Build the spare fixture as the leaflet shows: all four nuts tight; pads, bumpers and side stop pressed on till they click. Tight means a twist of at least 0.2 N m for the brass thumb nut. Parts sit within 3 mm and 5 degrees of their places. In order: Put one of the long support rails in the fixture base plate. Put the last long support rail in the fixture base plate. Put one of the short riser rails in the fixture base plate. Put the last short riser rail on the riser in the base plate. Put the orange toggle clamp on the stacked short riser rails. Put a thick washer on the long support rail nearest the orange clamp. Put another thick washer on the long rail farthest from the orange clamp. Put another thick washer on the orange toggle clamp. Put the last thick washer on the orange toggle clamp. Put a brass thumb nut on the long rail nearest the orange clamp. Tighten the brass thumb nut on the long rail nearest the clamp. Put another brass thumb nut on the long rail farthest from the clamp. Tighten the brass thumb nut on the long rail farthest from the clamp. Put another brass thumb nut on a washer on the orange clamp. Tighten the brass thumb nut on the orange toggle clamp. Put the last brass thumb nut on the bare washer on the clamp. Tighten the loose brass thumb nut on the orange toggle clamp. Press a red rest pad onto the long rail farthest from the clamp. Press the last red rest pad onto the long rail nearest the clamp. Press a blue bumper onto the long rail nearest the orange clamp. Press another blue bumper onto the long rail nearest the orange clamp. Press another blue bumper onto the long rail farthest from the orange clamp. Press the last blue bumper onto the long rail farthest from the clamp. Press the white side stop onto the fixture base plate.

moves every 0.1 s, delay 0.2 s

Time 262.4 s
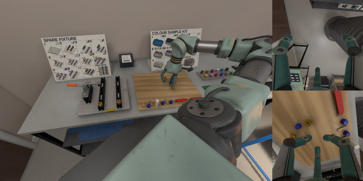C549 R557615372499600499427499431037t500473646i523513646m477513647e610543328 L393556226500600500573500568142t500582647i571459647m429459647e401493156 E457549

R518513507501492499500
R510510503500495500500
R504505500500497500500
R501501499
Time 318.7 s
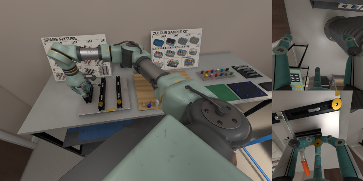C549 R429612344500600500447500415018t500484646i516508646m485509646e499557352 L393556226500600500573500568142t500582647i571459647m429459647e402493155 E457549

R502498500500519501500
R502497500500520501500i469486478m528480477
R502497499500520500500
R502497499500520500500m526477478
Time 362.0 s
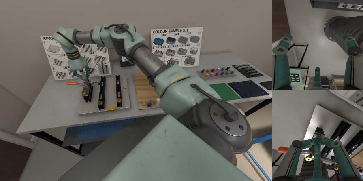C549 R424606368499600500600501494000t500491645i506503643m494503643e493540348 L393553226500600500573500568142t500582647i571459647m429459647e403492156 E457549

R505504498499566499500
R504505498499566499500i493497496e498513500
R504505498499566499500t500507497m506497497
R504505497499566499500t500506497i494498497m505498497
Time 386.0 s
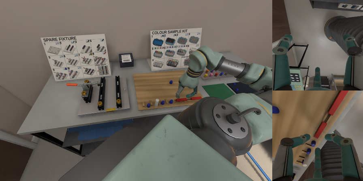C549 R571617346500600499511499401048t500468646i527516646m472516646e624560302 L393555226500600500573500568142t500582647i571459647m429459647e401492157 E457549

Re500504497
hold
hold
hold
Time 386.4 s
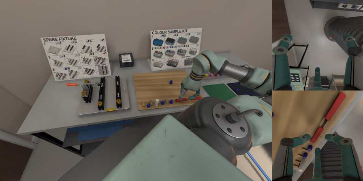C549 R575620346500600500513500401048t500468646i527516646m472516646e626560297 L393555226500600500573500568142t500582647i571459647m429459647e401492157 E457549

R500499499
hold
R500502499
R500507498
R499512498
R500516497
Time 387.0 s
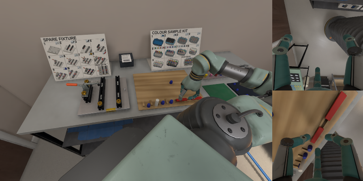C549 R574621346500600500513500401048t500468646i527516646m472516646e626561297 L393555226500600500573500568142t500582647i571459647m429459647e401492157 E457549

R500517498
R501516498
R500512499500500500500
R500507499
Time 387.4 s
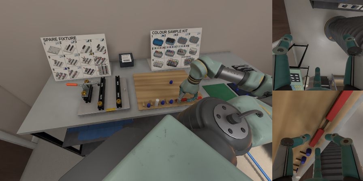C549 R574627345500600500513500401048t500468646i527516646m472516646e626562297 L393555226500600500573500568142t500582647i571459647m429459647e401492157 E457549

R500503499
hold
hold
hold
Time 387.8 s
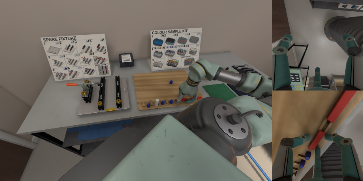C549 R574630345500600500513500401048t500468646i527516646m472516646e625563297 L393555226500600500573500568142t500582647i571459647m429459647e401492157 E457549

Rt500504500i497498500m504497500
hold
Rt500504500i497498500
Rt500504500i496498500m504498500
Rt500504500m504498500
Rt500504500i497498500m504498500
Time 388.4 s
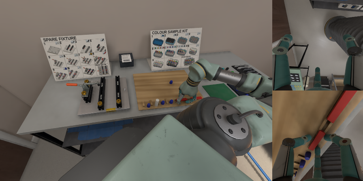C549 R574630345500600500513500401040t500472646i525514646m476514646e625563297 L393555226500600500573500568142t500582647i571459647m429459647e401492157 E457549

Rt500504500i497498500m504498500
Rt500504500i497498500m504497500
Rt500504500i496498500m504497500
Rt500499500i496498500m504497500
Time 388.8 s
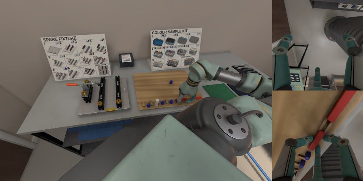C549 R574630345500600500513500401031t500477646i521512646m480512647e625563297 L393555226500600500573500568142t500582647i571459647m429459647e401492157 E457549

Ri496497500m505497500
Ri496497500m505496500
Ri496497500m505496499
Ri496497500m506495499
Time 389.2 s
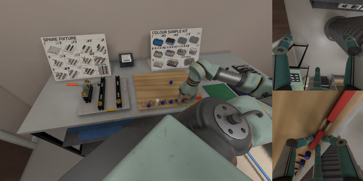C549 R574630345500600500513500401025t500477647i517510647m484510647e625563297 L393555226500600500573500568142t500582647i571459647m429459647e401492157 E457549

Ri495496500m506495499
Ri495496499
R501499501i494496499m506495499e499504500
R501497500i495496499m506495499
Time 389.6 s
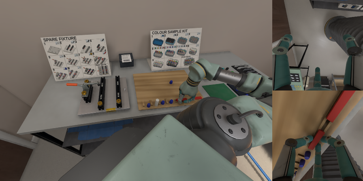C549 R574629345500600500513500401021t500476647i514509647m488509648e625563298 L393555226500600500573500568142t500582647i571459647m429459647e401492157 E457549

R501493500i495495499m506494499
R501488500t500503499i498497499m503496498
R500482500t500507498i495495496m506494495
R500480499t500510496i492494494m509493493
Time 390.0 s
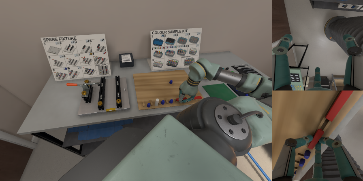C549 R574628345500600500513500401015t500475647i509507647m493507648e625563297 L393555226500600500573500568142t500582647i571459647m429459647e401492157 E457549

R500480498m507493494
R500484498i494495496
R500489499i495495497m506493496
R500494499
